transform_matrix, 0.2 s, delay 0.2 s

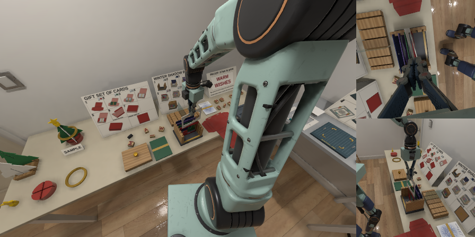R 454 34 251, 4 -6 -100, -88 -48 0, 1. Base. Camera -3 132 737, 65 -3 -76, -5 -100 0
matrix: 0.477 -0.878 0.036 0.454 -0.876 -0.478 -0.061 0.034 0.071 -0.003 -0.997 0.251; gripper: 0.001
base: 0.000 0.000 0.000

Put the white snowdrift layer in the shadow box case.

matrix: 0.383 -0.923 0.030 0.441 -0.921 -0.384 -0.064 0.034 0.071 -0.003 -0.997 0.251; gripper: 0.000
